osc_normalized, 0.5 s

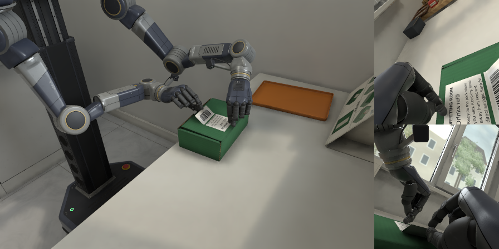R 486 133 105, 86 2 -51, 50 -23 84, 0, tips 19 42 122, 20 55 124, 7 45 62, -10 43 56, -22 42 51. L 606 143 85, 8 -19 -98, -40 89 -21, 0, tips 9 -55 118, 20 -34 117, 7 -46 62, -10 -43 56, -22 -42 51. Base. Camera 915 -484 565, -50 65 -57, 81 59 -4

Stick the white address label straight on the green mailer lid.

[-0.002, 0.001, 0.000, 0.000, 0.000, 0.000, 0.94, -0.021, -0.071, 0.023, -0.014, 0.027, 0.011, 0.000, -0.005, 0.052, -0.001, -0.013, 0.049, 0.002, -0.009, 0.039, -0.001, -0.001, 0.000, 0.000, 0.000, 0.000, 0.99, 0.000, 0.000, 0.000, 0.000, 0.000, 0.000, 0.000, 0.000, 0.000, 0.000, 0.000, 0.000, 0.000, 0.000, 0.000, 0.000, 0.000, 0.000]
